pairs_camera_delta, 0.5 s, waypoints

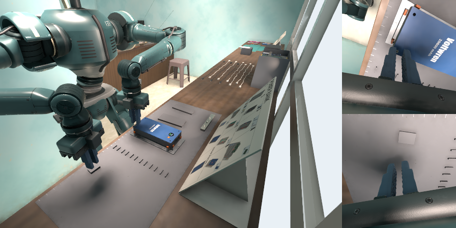R -235 143 487, -1 84 55, 29 -52 80, 11. L -143 26 667, -1 84 54, 94 19 -28, 12. Base. Camera 462, 2 -84 -54

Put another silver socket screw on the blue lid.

R: position x=+0 y=+0 z=+0 | L: position x=+64 y=-11 z=+16 rotation rx=+0.6 ry=-35.5 rz=-23.0 grip=+5 | base forward=-1 left=+0 turn_left=+0.0
